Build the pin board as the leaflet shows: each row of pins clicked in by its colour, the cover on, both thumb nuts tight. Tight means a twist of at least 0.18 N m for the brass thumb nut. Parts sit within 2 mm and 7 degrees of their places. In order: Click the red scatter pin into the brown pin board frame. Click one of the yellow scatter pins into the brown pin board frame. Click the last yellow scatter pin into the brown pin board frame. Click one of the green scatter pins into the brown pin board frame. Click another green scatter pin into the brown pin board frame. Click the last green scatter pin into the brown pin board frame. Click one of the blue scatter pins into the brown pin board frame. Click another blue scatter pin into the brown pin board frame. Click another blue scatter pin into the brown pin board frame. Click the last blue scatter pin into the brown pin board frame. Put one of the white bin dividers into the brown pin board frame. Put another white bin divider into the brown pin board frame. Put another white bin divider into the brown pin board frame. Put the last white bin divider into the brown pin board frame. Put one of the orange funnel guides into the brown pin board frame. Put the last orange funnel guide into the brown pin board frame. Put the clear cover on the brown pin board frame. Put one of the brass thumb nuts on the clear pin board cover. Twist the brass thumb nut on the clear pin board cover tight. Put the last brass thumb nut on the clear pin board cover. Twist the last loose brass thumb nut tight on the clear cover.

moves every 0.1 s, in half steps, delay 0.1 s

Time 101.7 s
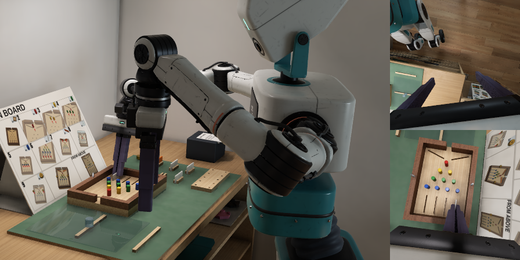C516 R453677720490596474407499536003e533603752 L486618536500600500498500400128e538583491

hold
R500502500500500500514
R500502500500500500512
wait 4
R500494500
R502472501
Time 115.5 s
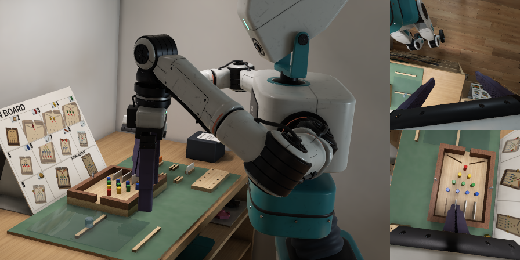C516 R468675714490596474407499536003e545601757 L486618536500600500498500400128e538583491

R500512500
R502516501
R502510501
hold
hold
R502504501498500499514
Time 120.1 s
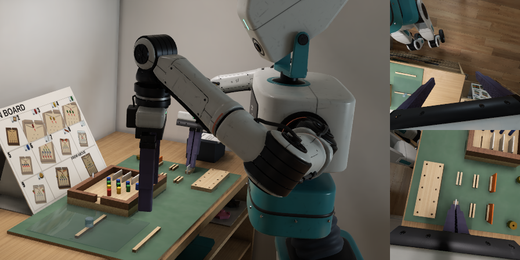C516 R509679759490596474406500534003e587597758 L486618536500600500498500400128e538583491

R488428486
R477422471500502500500
R460448446
R446480424
R438498415
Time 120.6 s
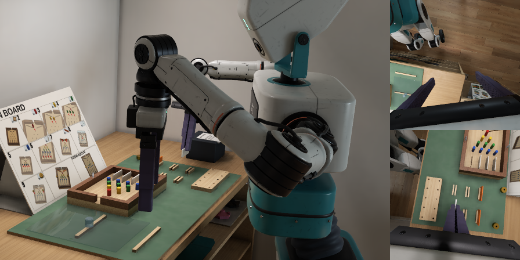C516 R503664750490596474406499535003e586596758 L486618536500600500498500400128e538583491

R436500414
R439498414
R441498415
R443500415
R444504417
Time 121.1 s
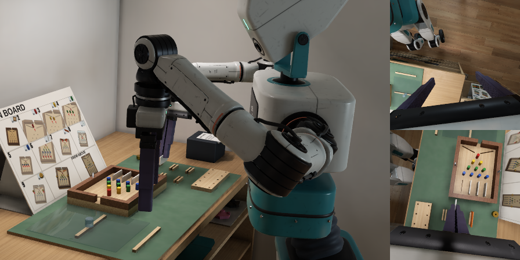C516 R486663726490596474406500535003e568598761 L486618536500600500498500400128e538583491

R450518426
R459532438
R474540464e465504494
R491540489e487502498
R500528500
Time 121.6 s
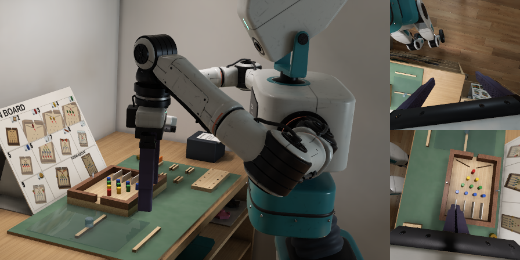C516 R476670711490596474406500535003e550600759 L485618536500600500498500400128e538583491

R502514501
R500504500
hold
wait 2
R500504500500502500500
R500508500
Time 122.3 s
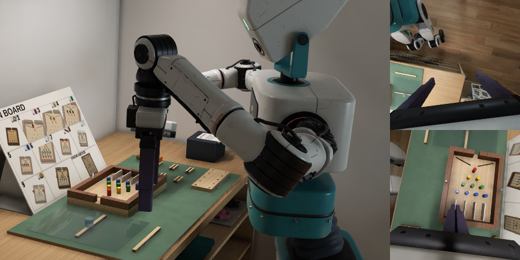C516 R476673711490596474406499535003e550601759 L486618536500600500498500400128e538583491

R500510500
R500512500
R500512500
R500512500
R500508500
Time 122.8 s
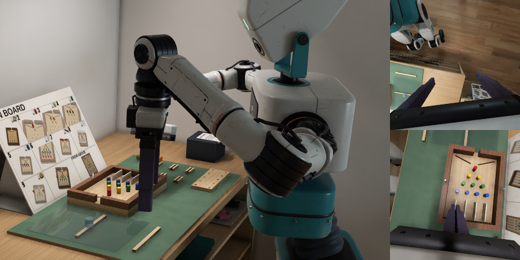C516 R475676711489596474407499536003e550601759 L486618536500600500498500400128e538583491

hold
hold
R502504501500500500515
R502504501500500500512
hold
hold
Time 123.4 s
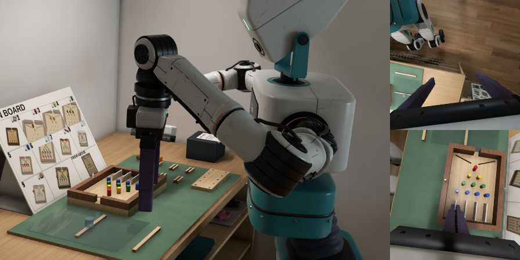C516 R476677711489596474407499536013e550601759 L486619536500600500498500400128e538583491

R498484499
R499456502
R498444526
R498456565
R497474596
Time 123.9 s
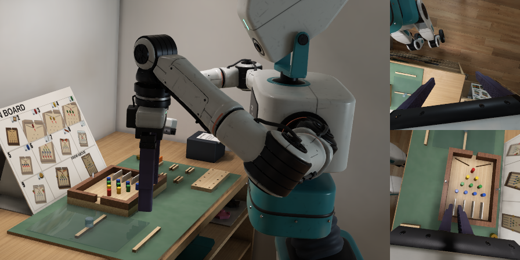C516 R475670713489596474407499536015e552600759 L486618536500600500498500400128e538583491

R496490611501498498505
R496502611501498498500
R496508608
R498518585
R498534548502500501497
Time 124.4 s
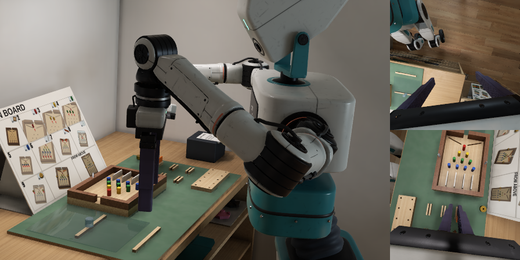C516 R474667741490596473406500535020e556600760 L486618536500600500498500400128e538583491

R499536519
R499522504
R500508500
hold
hold
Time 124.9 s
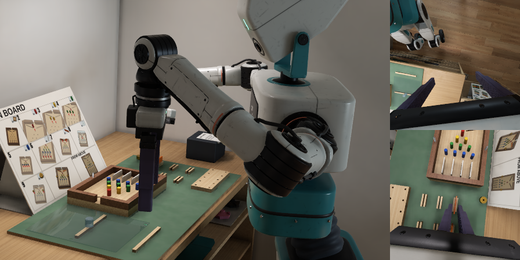C516 R474673748490596474406499535017e555601760 L486618536500600500498500400128e538583491

hold
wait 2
R498512499
R498524496
R496530495
R498526496
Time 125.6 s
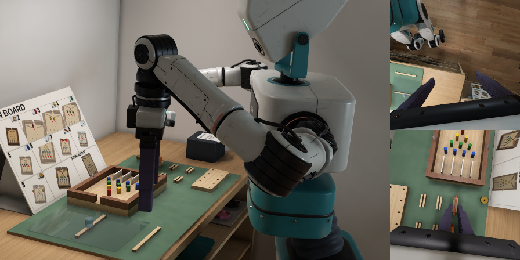C516 R474676748490596474406499535017e555601760 L486618536500600500498500400128e538583491

R498518499
R500512500
hold
hold
R500500500500500500483
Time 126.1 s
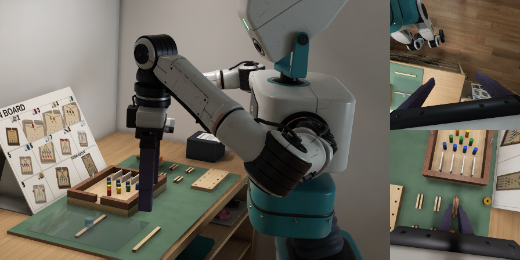C516 R474681747490596474406499535017e554602759 L486618536500600500498500400128e538583491

hold
hold
hold
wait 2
R500494500
R500474500500504500500
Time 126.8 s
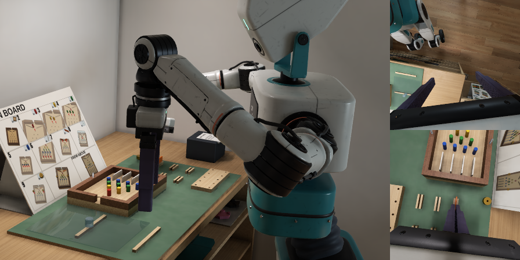C516 R474681747490596474406499535003e554602759 L486618536500600500498500400128e538583491

R500452497500510500500
R497434490500520500500
R488428482500530500500
R476450458498536499500
R466476434498536499500e478492496 Le500502500
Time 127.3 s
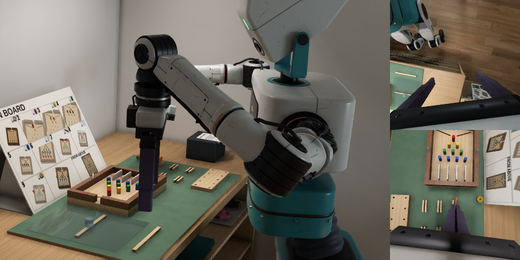C516 R472667745486596476413499548003e557600760 L486618536500600500498500400128e538583491

R460492422500536500500
R459496421500536500500
R460500422500536500500
R461498425499536502500
R462500423499536502500
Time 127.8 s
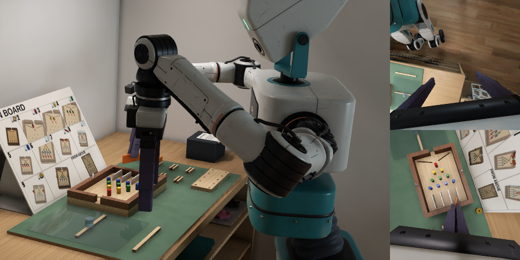C516 R462664725479596482434499575003e547599758 L486618536500600500498500400128e538583491

R462502423499538502500
R463500424500538500500
R464498427498536499500
R463498424499536502500
R463498424499536502500e432492461
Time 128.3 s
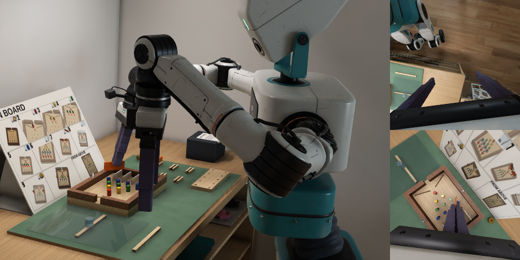C516 R452664704474596490463500593003e531600752 L486618536500600500498500400128e538583491

R466502424500536500500
R465506425500536500500
R468520432499532502500
R473532446499524502500
R483538468499512502500
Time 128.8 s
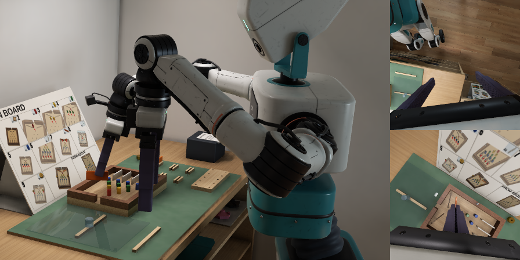C516 R443666684472596499496499600003e513600738 L486618536500600500498500400128e538584491

R495536489500504500500
R500526500
R500514500
hold
R500500500
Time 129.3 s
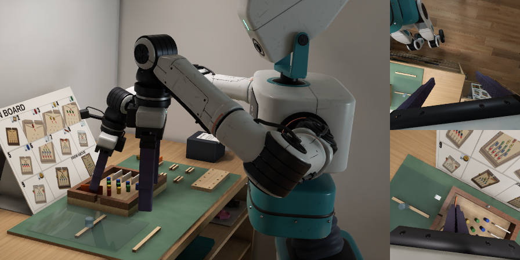C516 R440673680472596501501500600003e509603734 L486618536500600500498500400128e538584491

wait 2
R497504500
R497510500
R498512499
R498512499
R498514499
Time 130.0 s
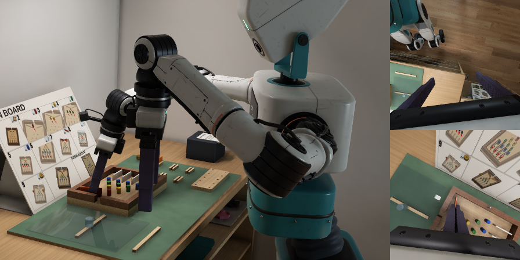C516 R440675680472596501501500600003e509604734 L486618536500600500498500400128e538584491

R502516501
hold
hold
R502504501500500500515
R502504501500500500507
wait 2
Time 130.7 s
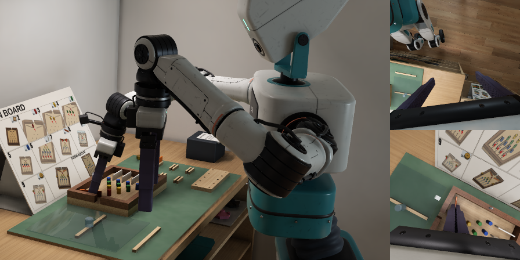C516 R440677680472596500501500600003e509605734 L486618536500600500498500400128e538584491

hold
hold
R498484499
R498462499500496500500
R505450516500486500507
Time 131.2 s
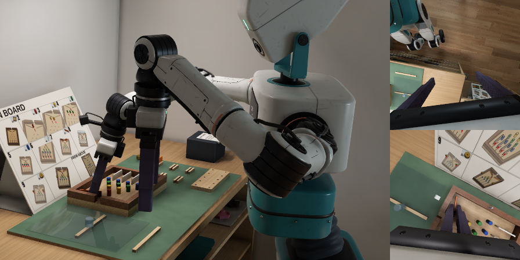C516 R440677680472596501501500600009e509604734 L486618536500600500498500400128e538584491

R519454548500474500500
R533470573500466500500
R542488585500464500500
R546498590501464498500
R546502593500466497500
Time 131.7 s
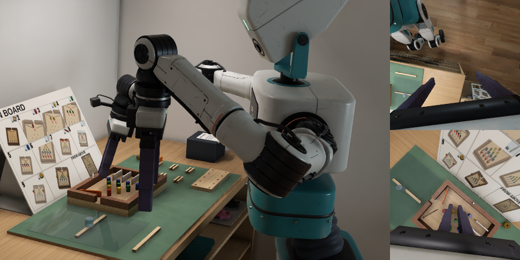C516 R446667694472596494477499597016e522601746 L486618536500600500498500400128e538584491

R545502594498466499500
R542500595500464500500e576490535
R542500595503464500500
R544500593501464498500
R546500593500464500500
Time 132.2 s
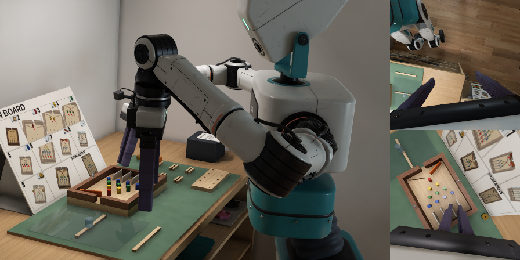C516 R458667720476596485447499585016e544600757 L486618536500600500498500400128e538584491

R546500593500464500500
R546500593501464498500
R544500593501464498500
R544502593500464500500
R545502594502464501500
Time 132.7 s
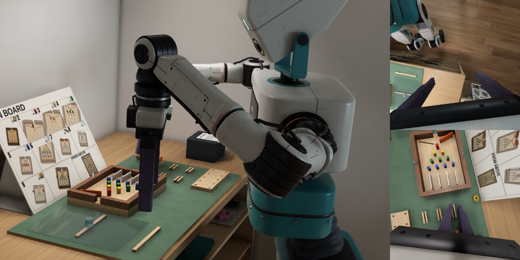C516 R471667745482596478422500562016e557599760 L486618536500600500498500400128e538584491

R545504592503466500500
R543508588501466498500
R532518568501474498500
R516532539
R505532516503496500500
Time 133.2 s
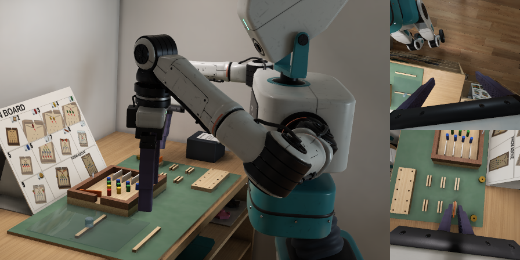C516 R482669769490596473407500536016e559599760 L486618536500600500498500400128e538584491

R500520503
R500508500
hold
R500500500
hold
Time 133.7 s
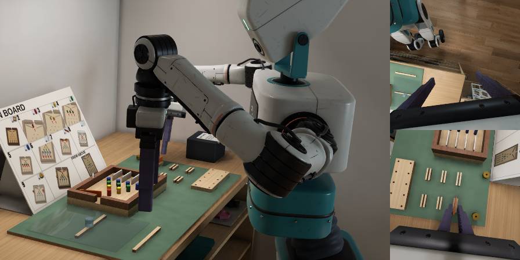C516 R483674771490596474406500535016e559600760 L486618536500600500498500400128e538584491

hold
R500512500
R500524500
R502530501
R502526501
R502518501
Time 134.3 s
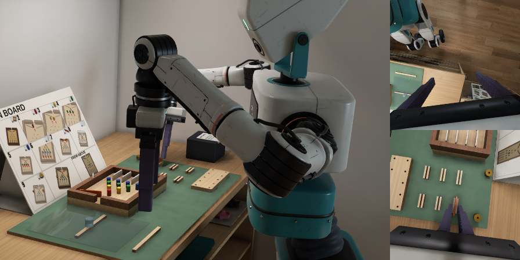C516 R483679771490596474406500534016e558601760 L486618536500600500498500400128e538584491

R500510500
hold
hold
R500500500500500500483
hold
hold
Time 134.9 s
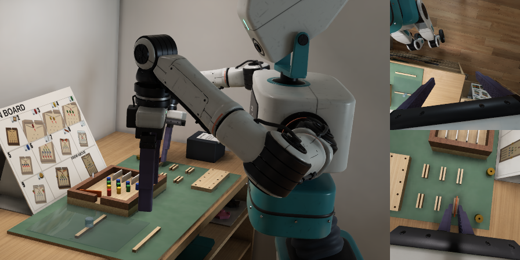C516 R483681771490596474406500534016e558601760 L486618536500600500498500400128e538584491

hold
hold
hold
R501496498
R500470500500496500500
R500442497500488500500
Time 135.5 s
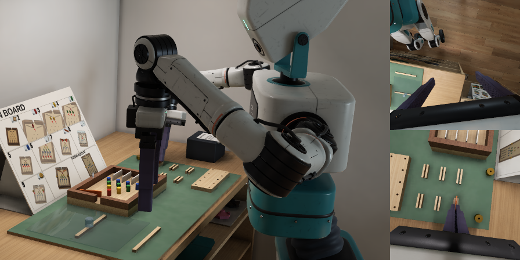C516 R483680771490596474406500534003e558601760 L485618536500600500498500400128e538584491

R495424476500478500500
R489426450500470500500
R482454423498466499500
R476484404498464499500
R473500394498464499500e466498495
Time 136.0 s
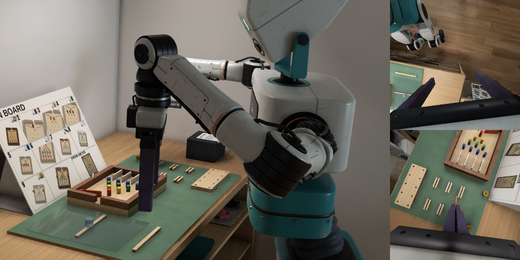C516 R480664758497596473401500510003e557599760 L486618536500600500498500400128e538584491

R473504391498466499500e460496493
R470504392499466502500e453498493
R468502391499464502500
R468498391498464499500
R470498392498466499500
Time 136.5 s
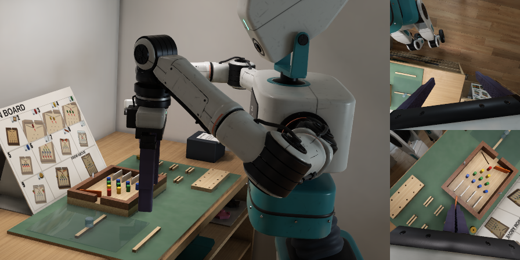C516 R472664728506596473403500476003e545599757 L486618536500600500498500400128e538584491

R471500393499466502500
R473500394499466502500
R472500396500466500500
R470502395498466499500e425498450
R469500396497466500500e425498443
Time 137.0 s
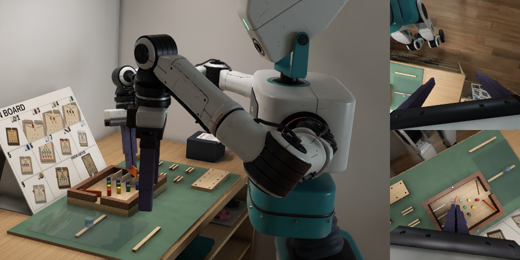C516 R465664699515596477416500446003e525601748 L486618536499600500498500400128e538583491

R469500399499466502500e429496438
R473512404499468502500e435504436 Le503498500
R477526416499474502500
R488540452
R496546485
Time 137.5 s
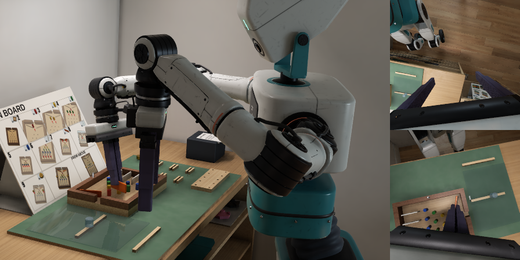C516 R458668674521596481434500424003e506601731 L486618536500600500498500400128e538583491

R500532500499500502500
R499514502
hold
hold
R500500500
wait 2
R500502500
R500506497
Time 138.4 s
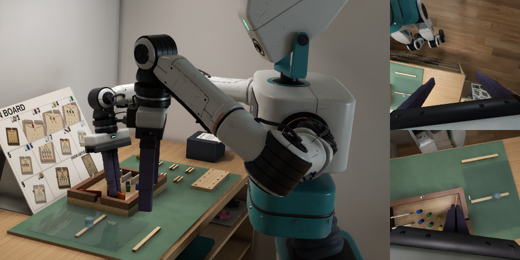C516 R458674673521596481435499424003e505604729 L486618536500600500498500400128e538583491

R500508497
R500510500
R500512500
R500514500
hold
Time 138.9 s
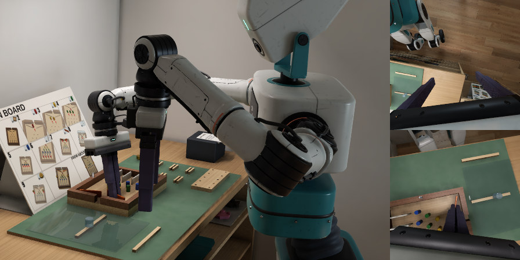C516 R458676673521596481435499424003e505606729 L486618536500600500498500400128e538583491

hold
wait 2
R500502500501500498514
R500502500500500500507
R500502500500500500500
hold
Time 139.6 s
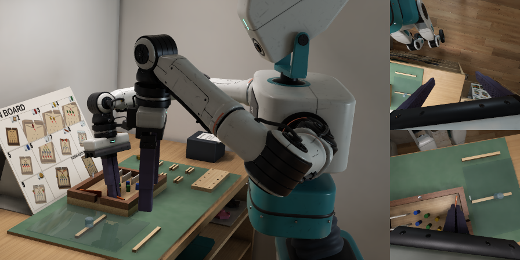C516 R457677673521596481435500424006e505606729 L486618536500600500498500400128e538583491

R501488498
R501466498500498500500
R495450486500492500532
R487448461500484500500
R478462435500478500500
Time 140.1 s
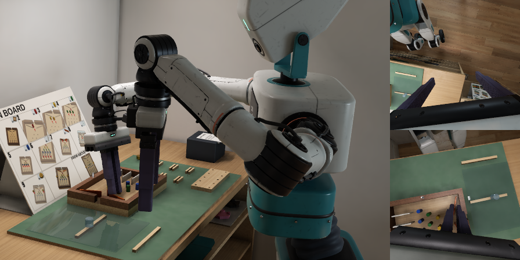C516 R457671672521596482437499423009e504603728 L486618536500600500498500400128e538583491

R473482418500476500500
R470496412500476500500
R467500412500476500500
R469502416500476500500
R473510421500478503500
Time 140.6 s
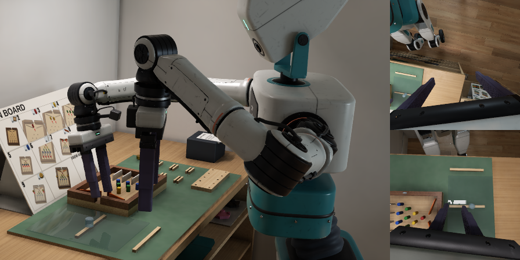C516 R450666650526596487455500411041e493601705 L486618536500600500498500400128e538583491

R479518440500484503500
R488528469
R493528490
R497520498
R498510499
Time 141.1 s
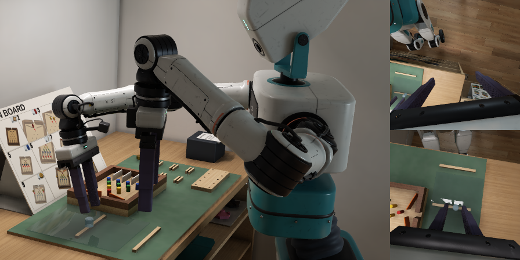C516 R446671637527596490466500406041e490603687 L486618536500600500498500400128e538583491

hold
hold
hold
R500512497500502500500
R498524496
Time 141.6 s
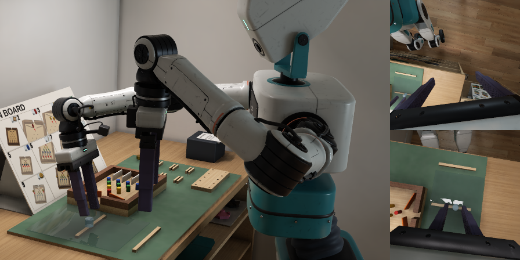C516 R445673637526596490466500406041e490604687 L486618536500600500498500400128e538583491

R498530496500502500500
R498526499
R500520500
R500510500500500500460
R500504500500500500460
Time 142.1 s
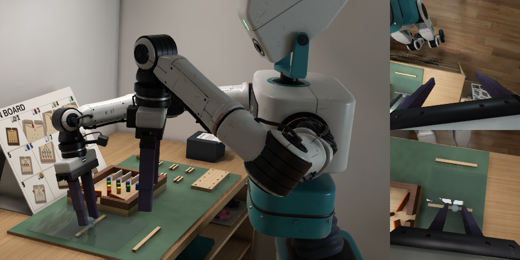C516 R445679637526596490464500407041e490607686 L486618536500600500498500400128e538583491

R500502500500500500460
R500502500500500500471
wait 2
R500496500
R498476499
R497448500500504500500
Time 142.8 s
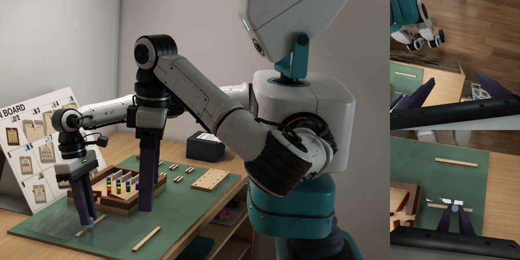C516 R445679637526596490464500407021e490607686 L486618536500600500498500400128e538583491

R503426512500524500500
R511420533500548500500
R521448562498558499500
R533480583498558499500e536490635 Le500498500
R537498596498558499500
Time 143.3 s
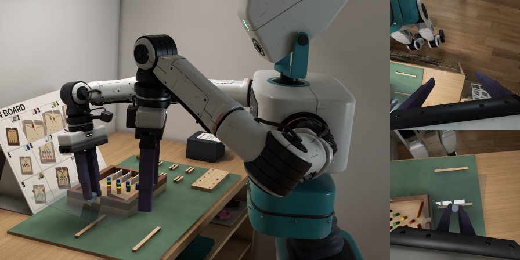C516 R447663643521596483439499421021e492600702 L486618536500600500498500400128e538583491

R533498598500560497500
R527500599500560497500
R521500601500558497500
R517502603500558497500
R514502604501558498500
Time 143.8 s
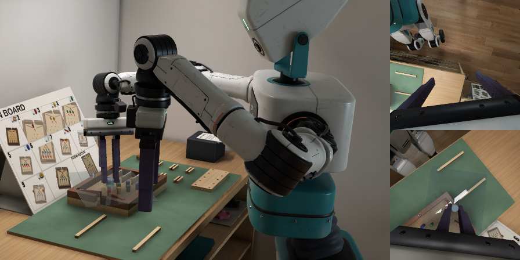C516 R455663670509596473406499466021e508600733 L486618536500600500498500400128e539583491

R513502598500558500500
R510502589500558500500
R506510566501558498500
R502516541501554498500
R502514518500532500500
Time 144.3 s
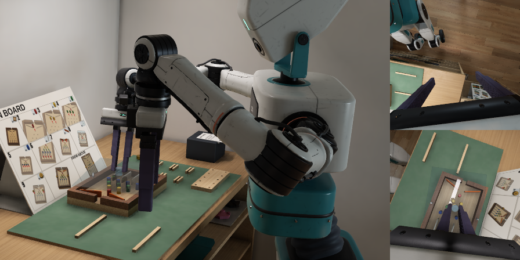C516 R457665695494596472402500522021e527601749 L486618536500600500498500400128e539583491

R499508504500510500500
hold
hold
hold
hold
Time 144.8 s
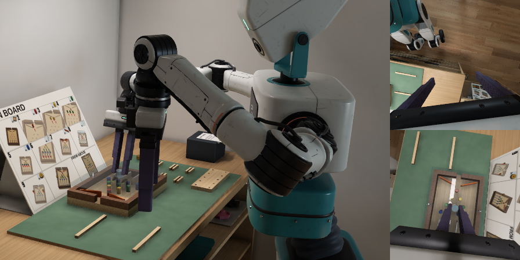C516 R457667697490596474407500536021e529601751 L486618536500600500498500400128e538583491

hold
R500500500
R502502501500502500500
R502506501
R502508501e503494502
R500510500
R500508500
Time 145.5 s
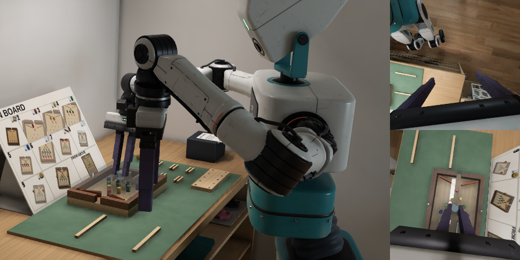C516 R457669697490596474407500536021e529601751 L485618536500600500498500400128e538583491

R501506498
hold
hold
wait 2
R500504500
R500508500
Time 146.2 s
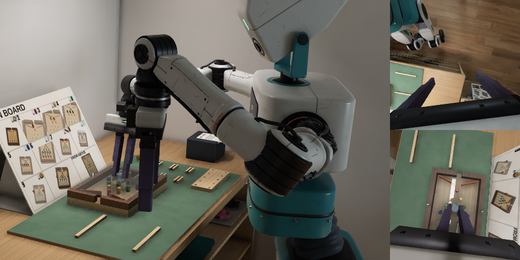C516 R457670697490596474407500536021e529601751 L486618536500600500498500400128e538583491

R499510502
R500510500500500500519
hold
hold
hold
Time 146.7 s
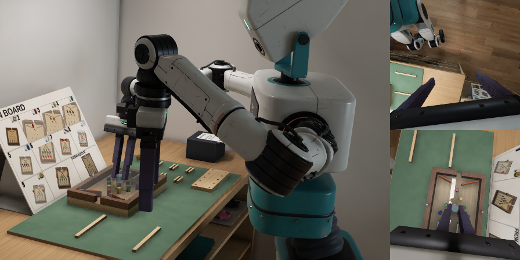C516 R457671697490596474407500536031e529601751 L486618536499600500498500400128e539583491

hold
hold
R500496500
R499476504500504500500
R499454512501508498500
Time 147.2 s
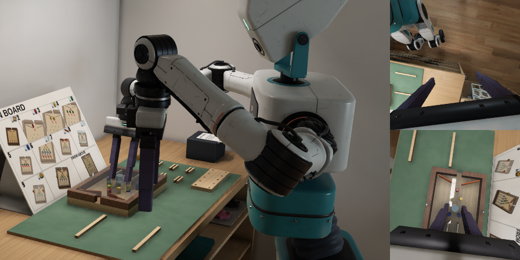C516 R457671697490596474407500537040e529602751 L486618536500600500498500400128e539583491

R503458547505516496500
R507476582506526495500
R511490601505532494500
R511498607506532492500
R511502607506530492500
